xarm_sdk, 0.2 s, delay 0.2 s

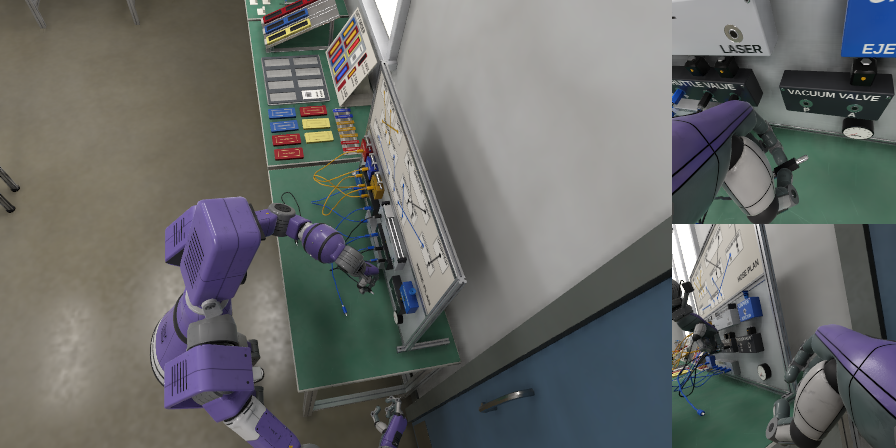R 475 -264 120, -10 86 -50, 80 37 47, 12, tips 18 28 106, 18 66 108, 6 43 74, -10 40 66. L 505 100 153, -6 -38 -92, -80 -54 27, 0, tips 18 -35 106, 19 -56 108, 7 -45 62, -10 -43 55. Base. Camera 167 -446 1576, 17 50 -85, 98 -19 8
right.set_servo_cartesian([475.1, -264.4, 119.9, 136.9, -46.7, 148.9])
right.set_gripper_position(105)
right.move_thumb(17.6, 28.0, 106.1)
right.move_index(17.7, 66.2, 107.8)
right.move_middle(6.5, 43.3, 73.8)
right.move_ring(-10.0, 39.9, 66.1)
left.set_servo_cartesian([505.4, 100.3, 153.0, 163.6, -15.7, -51.2])
left.set_gripper_position(3)
left.move_thumb(18.4, -34.9, 106.2)
left.move_index(19.3, -55.8, 107.9)
left.move_middle(6.6, -44.7, 62.4)
left.move_ring(-9.9, -43.1, 55.3)
base.move(0.0, 0.0, 0.0)

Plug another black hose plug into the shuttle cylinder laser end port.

right.set_servo_cartesian([475.0, -264.4, 119.6, 136.9, -46.7, 148.9])
right.set_gripper_position(106)
right.move_thumb(17.6, 27.9, 106.1)
right.move_middle(6.5, 43.2, 73.2)
right.move_ring(-10.0, 39.8, 65.5)
left.set_servo_cartesian([507.2, 109.5, 195.2, 155.7, -15.9, -36.5])
left.set_gripper_position(0)
left.move_thumb(19.4, -43.0, 102.1)
left.move_index(21.0, -46.7, 103.0)
left.move_middle(6.6, -44.7, 62.3)
